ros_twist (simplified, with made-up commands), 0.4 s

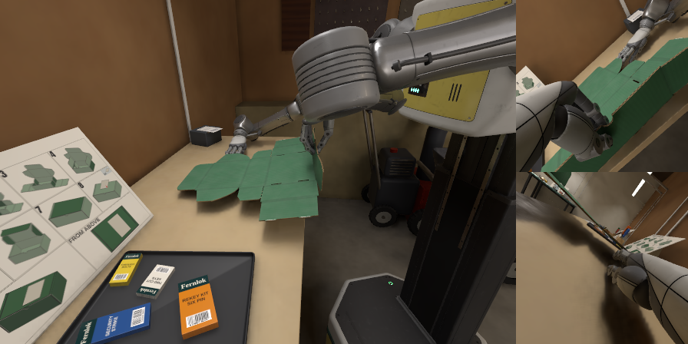R 565 -483 814, 14 38 -92, 31 86 40, 38, tips 31 105 101, 29 155 104, 5 165 110, -19 156 105. L 359 -142 997, 7 0 -100, -88 48 -6, 0, tips 17 -41 133, 25 -57 136, 7 -55 135, -11 -52 130. Camera 636 527 1263, -14 -89 -43, -98 17 -4

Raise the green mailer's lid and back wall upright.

right_twist: {linear: {x: 0.000, y: 0.001, z: 0.001}, angular: {x: 0.00, y: 0.00, z: 0.00}}
right_gripper: {position: 0.039}
right_thumb: {thumb_x: 0.000, thumb_y: 0.000, thumb_z: 0.000}
right_index: {index_x: 0.000, index_y: 0.000, index_z: 0.000}
right_middle: {middle_x: 0.000, middle_y: 0.001, middle_z: 0.000}
right_ring: {ring_x: 0.000, ring_y: 0.000, ring_z: 0.000}
left_twist: {linear: {x: -0.023, y: 0.009, z: -0.092}, angular: {x: -0.12, y: -0.27, z: -0.01}}
left_gripper: {position: 0.000}
left_thumb: {thumb_x: 0.000, thumb_y: 0.000, thumb_z: 0.000}
left_index: {index_x: 0.000, index_y: 0.000, index_z: 0.000}
left_middle: {middle_x: 0.000, middle_y: 0.000, middle_z: 0.000}
left_ring: {ring_x: 0.000, ring_y: 0.000, ring_z: 0.000}
